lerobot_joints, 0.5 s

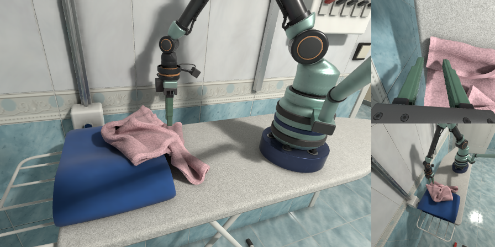R joints -8 31 115 35 -27, 376 53 918, -1 0 -100, -58 82 0, 35. Camera 69 610 1244, 36 -81 -47, -90 -43 5
{"j1.pos": -8.0, "j2.pos": 30.7, "j3.pos": 115.0, "j4.pos": 34.9, "j5.pos": -27.3, "grip.pos": 44}

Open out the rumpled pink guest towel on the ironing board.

{"j1.pos": -7.9, "j2.pos": 33.3, "j3.pos": 114.4, "j4.pos": 32.8, "j5.pos": -26.9, "grip.pos": 44}
